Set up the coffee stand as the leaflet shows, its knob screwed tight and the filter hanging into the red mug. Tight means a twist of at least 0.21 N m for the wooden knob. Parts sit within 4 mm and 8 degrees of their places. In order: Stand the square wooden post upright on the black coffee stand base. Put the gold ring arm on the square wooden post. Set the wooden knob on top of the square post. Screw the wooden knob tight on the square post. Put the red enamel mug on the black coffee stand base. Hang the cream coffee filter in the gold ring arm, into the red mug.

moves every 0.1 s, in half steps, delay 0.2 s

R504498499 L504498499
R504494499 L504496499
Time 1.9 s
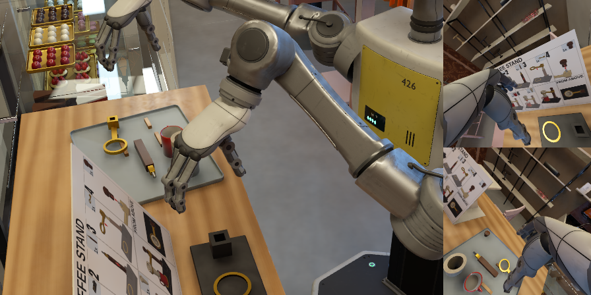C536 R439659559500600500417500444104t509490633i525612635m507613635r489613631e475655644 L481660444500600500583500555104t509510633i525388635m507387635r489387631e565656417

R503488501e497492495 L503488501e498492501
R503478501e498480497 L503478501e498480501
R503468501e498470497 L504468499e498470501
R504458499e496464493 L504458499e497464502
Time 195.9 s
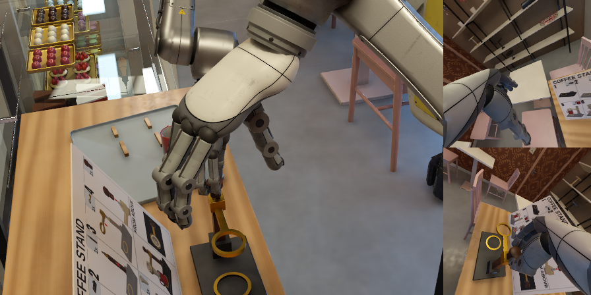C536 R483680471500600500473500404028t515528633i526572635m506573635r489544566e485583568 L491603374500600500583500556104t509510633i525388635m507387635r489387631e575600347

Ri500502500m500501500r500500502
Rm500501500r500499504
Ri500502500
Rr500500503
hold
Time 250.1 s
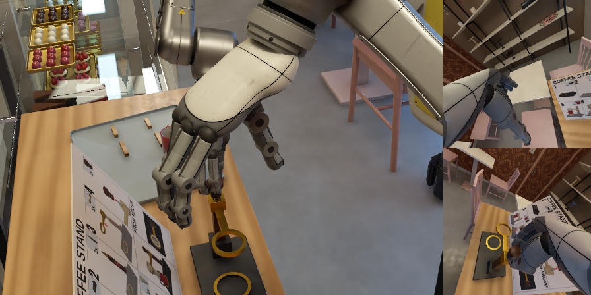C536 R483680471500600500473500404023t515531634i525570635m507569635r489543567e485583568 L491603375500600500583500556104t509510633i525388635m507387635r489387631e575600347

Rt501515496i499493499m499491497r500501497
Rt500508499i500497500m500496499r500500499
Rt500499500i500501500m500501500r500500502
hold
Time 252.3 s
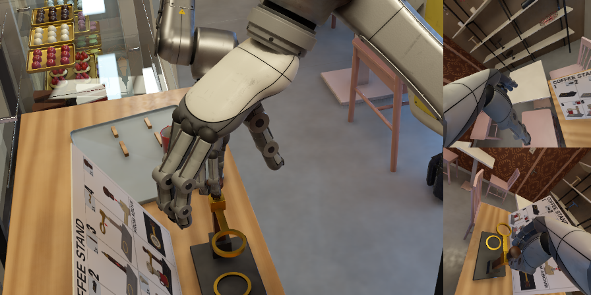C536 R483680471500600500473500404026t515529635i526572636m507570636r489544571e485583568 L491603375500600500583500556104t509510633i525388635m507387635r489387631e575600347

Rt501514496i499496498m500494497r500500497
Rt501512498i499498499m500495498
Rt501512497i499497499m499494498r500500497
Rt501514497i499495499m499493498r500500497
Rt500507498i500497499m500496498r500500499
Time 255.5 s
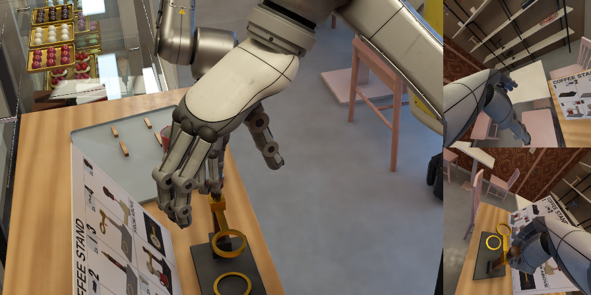C536 R483680471500600500473500404024t515530634i526570635m507570635r489544568e485583568 L491603375500600500583500556104t509510633i525388635m507387635r489387631e575600347

Rt500499500i500501500m500501500
Rt500499500i500502500m500501500
Rm500502500
Rt500497500i500503500m500503500
Ri500501500
Rt500498500m500502500
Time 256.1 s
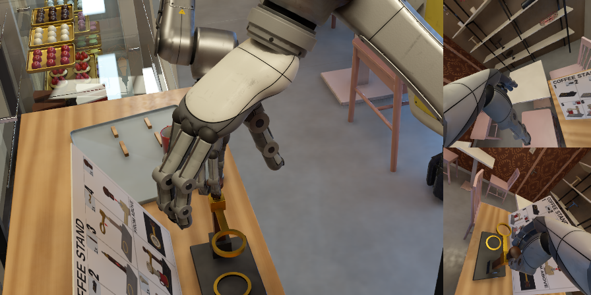C536 R483680471500600500473500404029t515528634i526573635m507572635r489544570e485583568 L491603374500600500583500556104t509510633i525388635m507387635r489387631e575600347

Ri500501500m500503500
Rt500499500i500502501r500500501
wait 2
Ri500501500
Rt501503500i500496500m500497500
Rt501505500i500494500m500495500
hold
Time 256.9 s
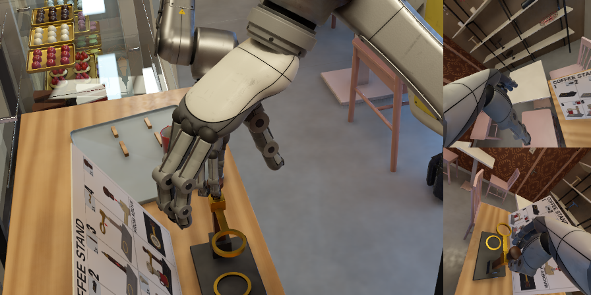C536 R483680471500600500473500404035t514525634i526576636m507576635r489544571e485583568 L491603374500600500583500556104t509510633i525388635m507387635r489387631e575600347

Rt501504500i500496500m500495500
Rt500501500m500499500
Rt501510497i499495498m500496498r500500498
Rt502519495i498491497m500493497r500500497
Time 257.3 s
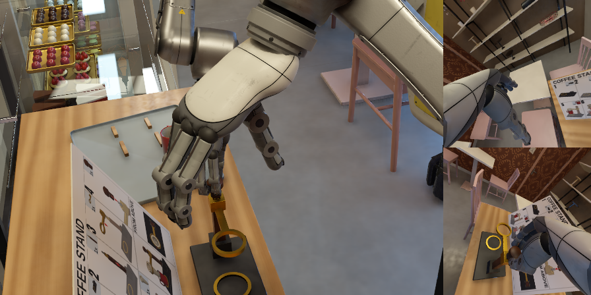C536 R483680471500600500473500404024t515530634i526569636m507570635r489544571e485583568 L491603375500600500583500556104t509510633i525388635m507387635r489387631e575600347

Rt502522493i498490496m500491496r500500497
Rt502522493i499488497m500490497r500500497
Rt502522493r500500497
Rt502522493r500500497
Rt501520494i498489497r500500497
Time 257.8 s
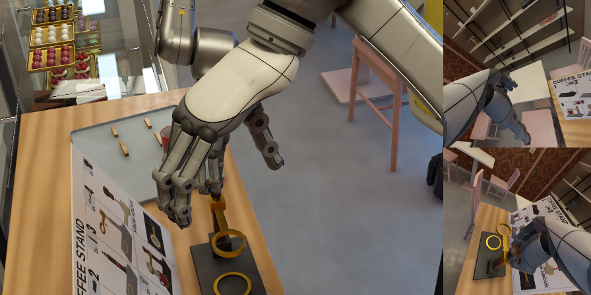C536 R483680471500600500473500404022t515531634i526569635m507569635r489544567e485583568 L491603375500600500583500556104t509510633i525388635m507387635r489387631e575600347

Rt501518495i498491497m499493497r500501497
Rt500509498i499496499m500496499r500500499
Rt500501500i501500500m501500500r500500502
Rt500500499i500501500m500501500
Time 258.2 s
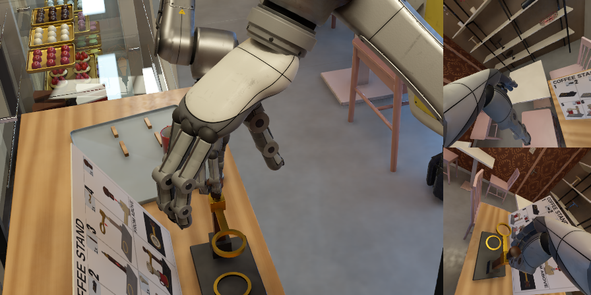C536 R483680471500600500473500404022t515530634i526568635m507569635r489544563e485583568 L491603374500600500583500556104t509510633i525388635m507387635r489387631e575600347

Rt500500499i500501500m500501500
Rt500500499i500501500m500501500
Rt500499500i500501500m500501500
Rt499496501i500505500m500505500
Rt499495501i500507500m500506500r500499503
Ri499505500r500499504
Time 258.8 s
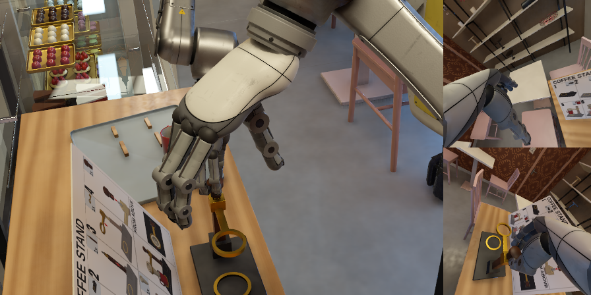C536 R483680471500600500473500404027t515528633i526570636m507571635r489544566e485583568 L491603374500600500583500556104t509510633i525388635m507387635r489387631e575600347

Rt500499500m500502500r500500504
Rr500500503
hold
Rr500500501
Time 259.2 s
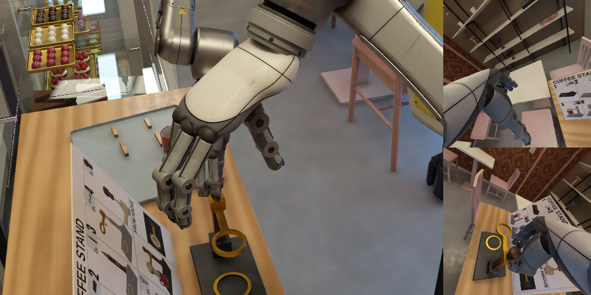C536 R483680471500600500473500404036t514524634i526576636m507577635r489543570e485583568 L491603374500600500583500556104t509510633i525388635m507387635r489387631e575600347

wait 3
Rt501504500i500496500m500497500
Rt501505500i500494500m500495500
Rt501505500i500494500
Rt501504500i500496500m500495500
Rt500501500i500499500m499500500
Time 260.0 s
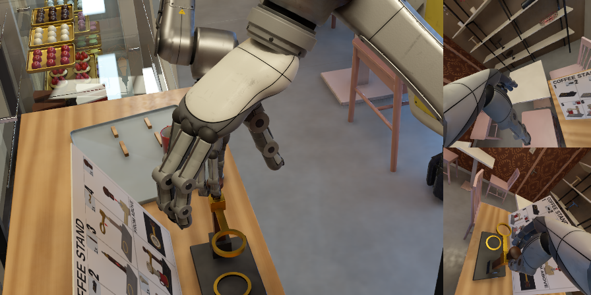C536 R483680471500600500473500404028t515528634i525572636m507573635r489543571e485583568 L491603375500600500583500556104t509510633i525388635m507387635r489387631e575600347

Rt501509498i499495499m500497499r500500499
Rt501518495i499491497m500493497r500500497
Rt502519494i499491497m500492497
Rt501517495r500500497
Rt501517495i499490497m499492497r500500497
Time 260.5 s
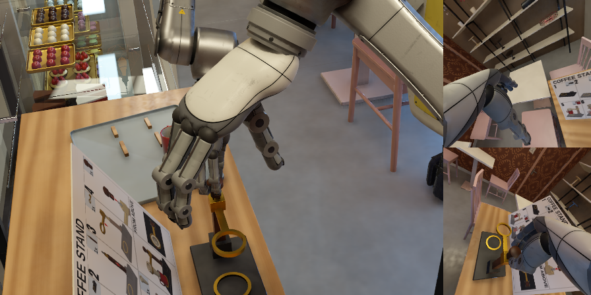C536 R483680471500600500473500404022t515531634i526569635m507570635r489543569e485583568 L491603375500600500583500556104t509510633i525388635m507387635r489387631e575600347

Rt501517495r500500497
Rt501516496m500493498r500500497
Rt501516496i498491498m500494498r500501497
Rt500508498i499496499m500497499r500500499
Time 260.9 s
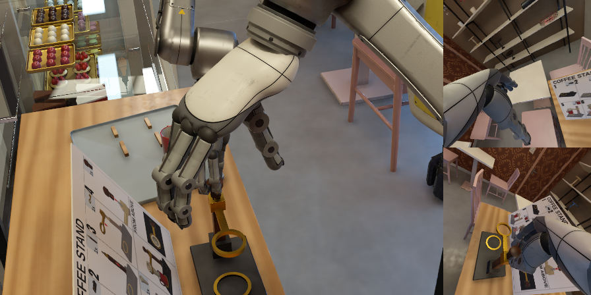C536 R483680471500600500473500404022t515531634i526568635m506569634r489543565e485583568 L491603375500600500583500556104t509510633i525388635m507387635r489387631e575600347

Rt500501500i500501500m499500500r500500502
Rt500500499m500501500
Rt500499500i500501500
Ri500501500m500501500
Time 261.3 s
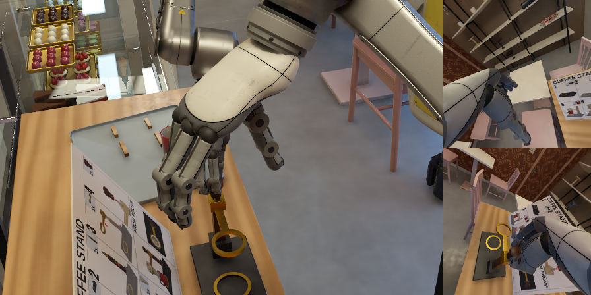C536 R483680471500600500473500404024t515530634i526569635m506570635r489544565e485583568 L491603375500600500583500556104t509510633i525388635m507387635r489387631e575600347

Rt500499500i500501500m500501500
Rt499496500i500505500m500505500
Rt499495500i500506500r500500503
Rt499497500r500500504
Rm500502500r500500504
hold
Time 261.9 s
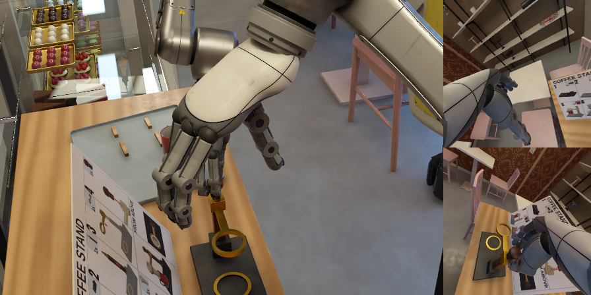C536 R483680471500600500473500404035t514524634i526576635m506575635r489544569e485583568 L491603374500600500583500556104t509510633i525388635m507387635r489387631e575600347

Ri499500500
Rr500500501
hold
Rt501504500i500496500m500497500
Rt501505500i500495500m500496500
Ri500495500
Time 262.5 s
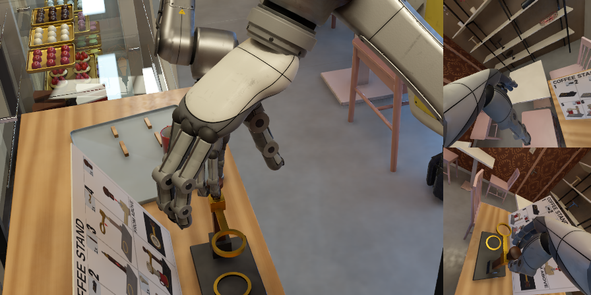C536 R483680471500600500473500404035t514525634i525576636m506576635r489544571e485583568 L491603374500600500583500556104t509510633i525388635m507387635r489387631e575600347

Rt501504500i500495500m501496500
Rt501504500m501496500
Rt500502499i500499499m501500500
Rt501511497i499495498m499497498r500500498
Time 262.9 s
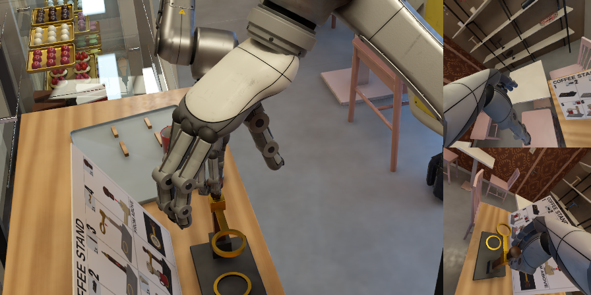C536 R483680471500600500473500404026t515529634i525570636m507571635r489544571e485583568 L491603375500600500583500556104t509510633i525388635m507387635r489387631e575600347

Rt502519494i499491497m499493497r500500497
Rt502522493i499490497m499491496r500500497
Rt502522493i499489497m500491497r500500497
Rt502522493i498489497r500500497
Rt502522493r500500497
Rt502522493r500500497
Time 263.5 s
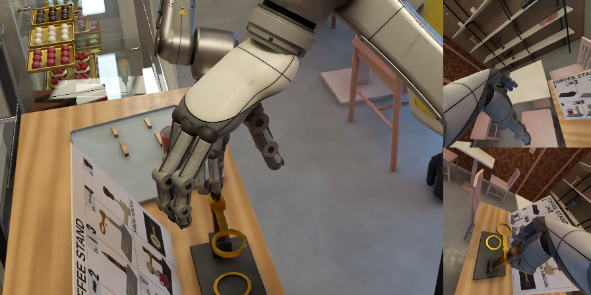C536 R483680471500600500473500404022t516532633i526569635m507570634r489544567e485583568 L491603375500600500583500556104t509510633i525388635m507387635r489387631e575600347

Rt501511497i499494498m500496498r500500499
Rt500500499i501500500m500499500r500500502
Rt500499500m500501500
Ri500501500
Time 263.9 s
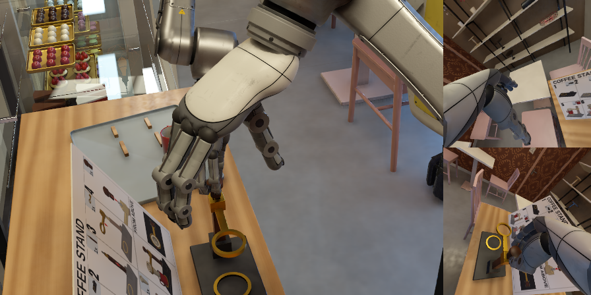C536 R483680471500600500473500404023t515531634i526569635m507570634r489544565e485583568 L491603375500600500583500556104t509510633i525388635m507387635r489387631e575600347

Rt500501500i500501500m500501500
Rt500500499i500502500m500502500
Rt500497500i500504500m500505500
Rm500504500
Rm500502500
Ri500503500m500501500r500500502
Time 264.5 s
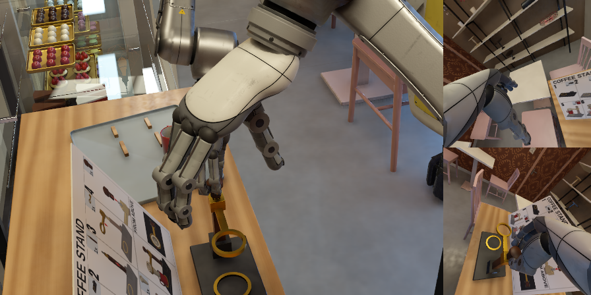C536 R483680471500600500473500404030t515528633i526573635m507574634r489544567e485583568 L491603375500600500583500556104t509510633i525388635m507387635r489387631e575600347

Rt500499500r500500503
Rm500501501r500500503
Rt500499500r500500502
Rr500500502
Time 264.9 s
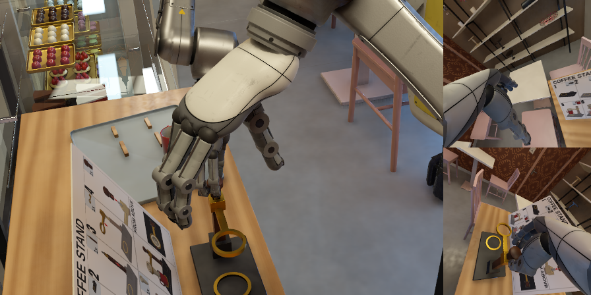C536 R483680471500600500473500404034t515526634i526576635m507576634r489544569e485583568 L491603374500600500583500556104t509510633i525388635m507387635r489387631e575600347

Rt500502500i499497500m500497500
Rt501504500i499496500m500495500
Ri500496500m500495500
Ri500496500m500495500
Rt500503501i500496500
Rt500504500i499499500m500498499r500500499
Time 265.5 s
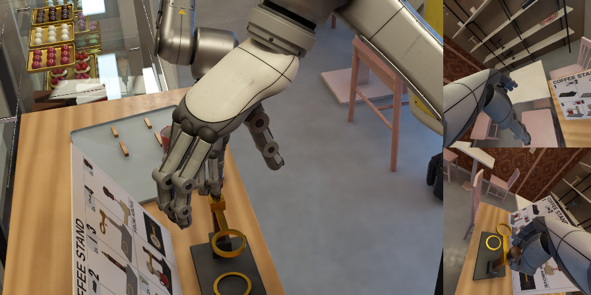C536 R483680471500600500473500404027t515529634i526572635m507571635r489544571e485583568 L491603375500600500583500556104t509510633i525388635m507387635r489387631e575600347

Rt501512497i499496499m500495498r500500497
Rt501512496m500495497
Rt501513496i500495498m500494497r500500497
Rt500511497r500500497
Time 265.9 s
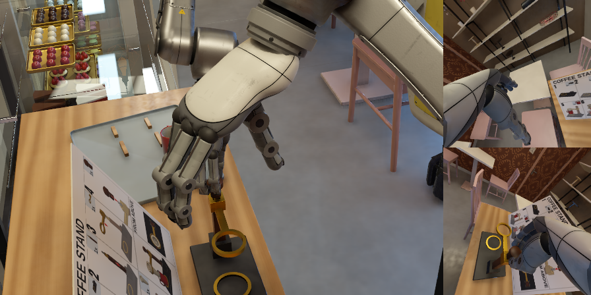C536 R483680471500600500473500404023t515531634i525570635m507570635r489544569e485583568 L491603375500600500583500556104t509510633i525388635m507387635r489387631e575600347

Rt500512497m499493498r500500497
Rt501515496i499493499m499492498r500500497
Rt501515496r500501497
Rt500507498i499497499m500496498r500500499
Rt500500499i500500499m501501500r500500502
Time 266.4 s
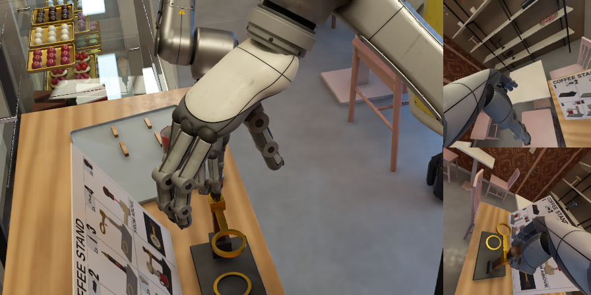C536 R483680471500600500473500404022t515531634i526569635m506569635r489544565e485583568 L491603375500600500583500556104t509510633i525388635m507387635r489387631e575600347

Rt500499500i500501500
Ri500501500m500501500
Rt500499500i500502500m500502500
hold
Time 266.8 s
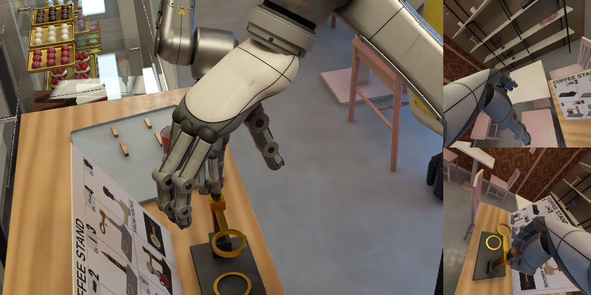C536 R483680471500600500473500404027t515528634i526571635m507571635r489544566e485583568 L491603374500600500583500556104t509510633i525388635m507387635r489387631e575600347

Rt500497500i500504500m500504500
Rt500498500i500502500
Ri500502500m500503500r500500501
Rt500499500i500502500m500502500r500500503
Rr500499504
Rt500499500
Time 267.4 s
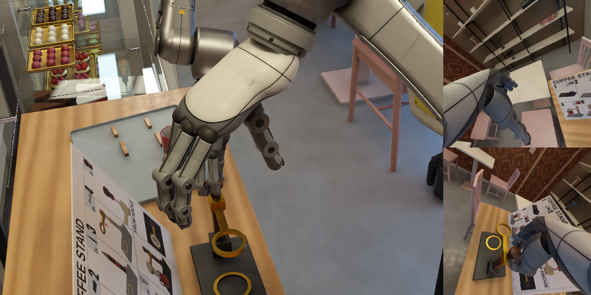C536 R483680471500600500473500404032t515526634i526574635m507575635r489544567e485583568 L491603374500600500583500556104t509510633i525388635m507387635r489387631e575600347

Ri500501500r500500502
hold
Rt500502501i500499501m500497501
Rt500503501i500497501m500496501
Rt501504500m500495500
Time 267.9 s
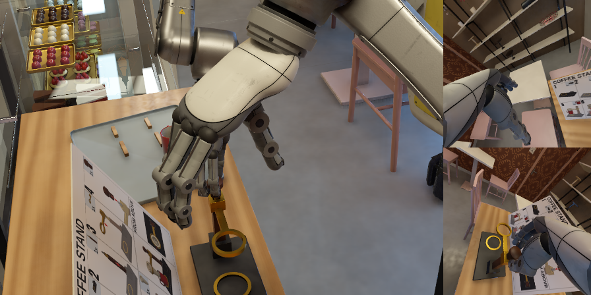C536 R483680471500600500473500404034t515526634i526576635m507576635r489543571e485583568 L491603374500600500583500556104t509510633i525388635m507387635r489387631e575600347

Rt501505500i500494500m500495499
Rt500503499i500498499m500497499
Rt501511497i499495498m500495498r500500498
Rt502519494i499493497m500491496r500500497
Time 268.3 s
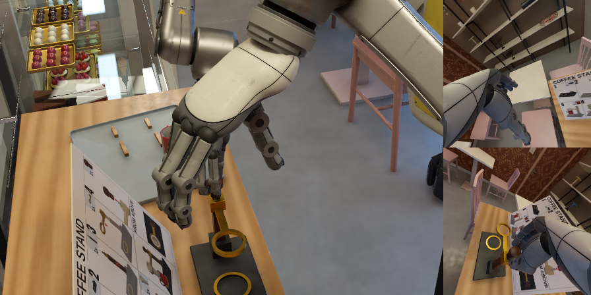C536 R483680471500600500473500404026t515529634i526571636m507571635r489544571e485583568 L491603375500600500583500556104t509510633i525388635m507387635r489387631e575600347

Rt502523492i499490497m499489495r500500497
Rt502522493r500500497
Rt501514496i499494499m500492497r500500497
Rt501514497m500493498r500500497
Rt501514496r500500497
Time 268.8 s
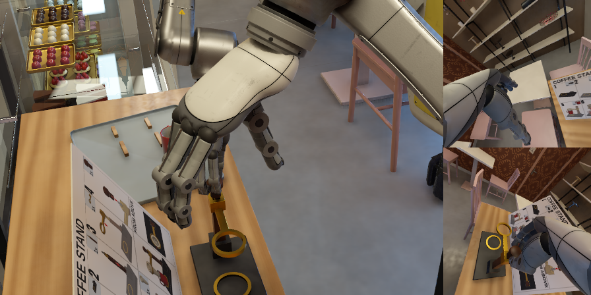C536 R483680471500600500473500404022t516532633i526569634m506569634r489544567e485583568 L491603375500600500583500556104t509510633i525388635m507387635r489387631e575600347

Rt501514496r500501497
Rt500507498i500497499m500497499r500500499
Rt500500499i501500500m501500500r500500502
Rt500499500i500501500m500501500
hold
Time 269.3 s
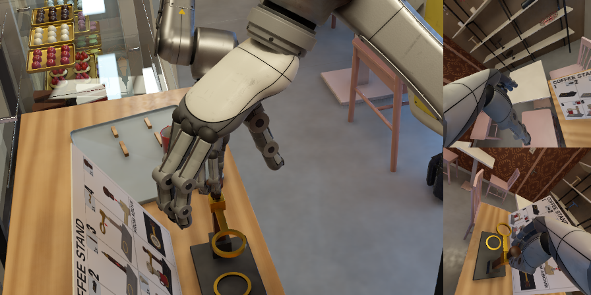C536 R483680471500600500473500404023t515531634i526569635m506570635r489544563e485583568 L491603375500600500583500556104t509510633i525388635m507387635r489387631e575600347

Ri499502500m500501500
Rt500500499i500502500m500502500
Rt500497500i500504500m500505500
Rt499496500m500504500
hold
Ri500501500m500501500r500500503
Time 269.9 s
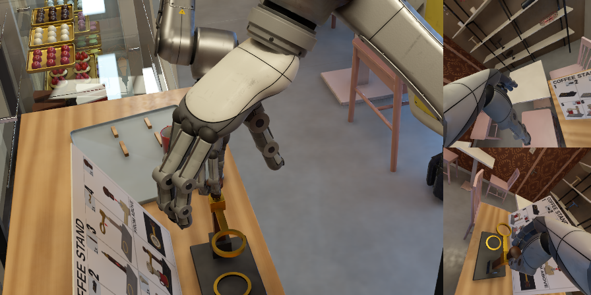C536 R483680471500600500473500404030t515527633i526573635m507574635r489544566e485583568 L491603375500600500583500556104t509510633i525388635m507387635r489387631e575600347

Ri500502500m500501500r500499504
Rr500500504
Rr500500503
hold
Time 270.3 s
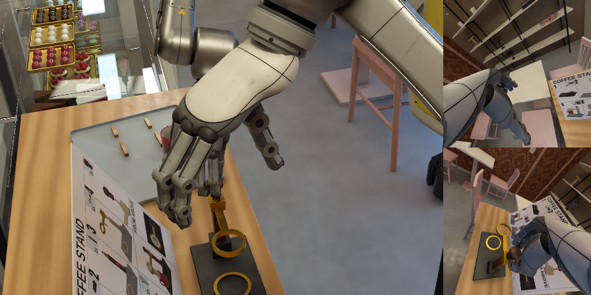C536 R483680471500600500473500404034t514525634i526575635m507576635r489544568e485583568 L491603374500600500583500556104t509510633i525388635m507387635r489387631e575600347

Rt500503500i500498500m500497500
Rt501504500i500497500m500495500
hold
Rt500503500i500497500m500495500
Rt500503500i500497500
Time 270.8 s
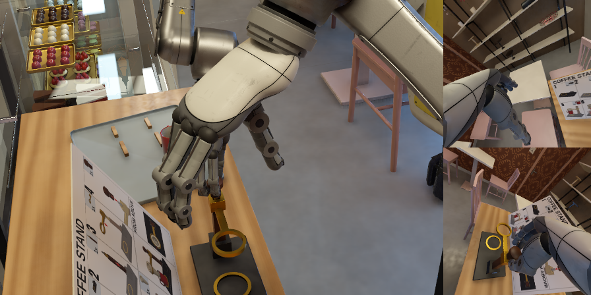C536 R483680471500600500473500404030t515528634i526574635m507573635r489544571e485583568 L491603374500600500583500556104t509510633i525388635m507387635r489387631e575600347

Ri500497500
Rt500498501i500497501m501500500
Rt500504499i499500500m500497499
Rt501514496i499496498m500493497r500500498
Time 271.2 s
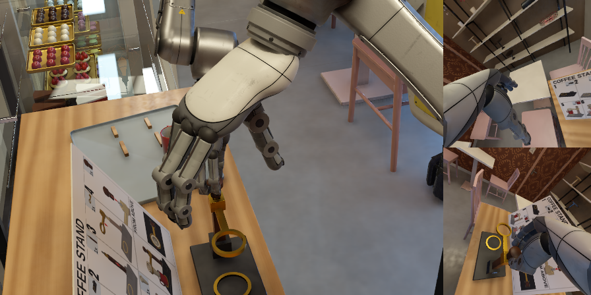C536 R483680471500600500473500404026t515529634i526571635m507570636r489544571e485583568 L491603375500600500583500556104t509510633i525388635m507387635r489387631e575600347

Rt502523493i499492497m499489495r500500497
Rt502522493i499491497m499489495r500500497
Rt501510497i499496499m500494498r500500499
Rt500499500i500501500m500500501r500500502
Rt500498500m500501500
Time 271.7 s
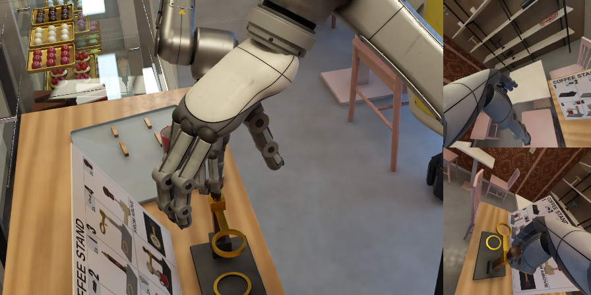C536 R483680471500600500473500404023t515531633i525569634m507569635r489544568e485583568 L491603375500600500583500556104t509510633i525388635m507387635r489387631e575600347

Ri500502500m500502500
Rt500499500
Rt500499500i500502500m500502500
Rt499496500i500503500m500503500
Rt499497500
Rm500504500
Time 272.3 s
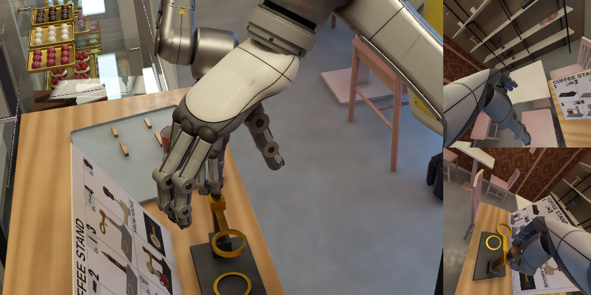C536 R483680471500600500473500404029t515527634i525573634m507572635r489544570e485583568 L491603374500600500583500556104t509510633i525388635m507387635r489387631e575600347

Ri500502501r500500501
hold
Rm500501500
Ri500501500
hold
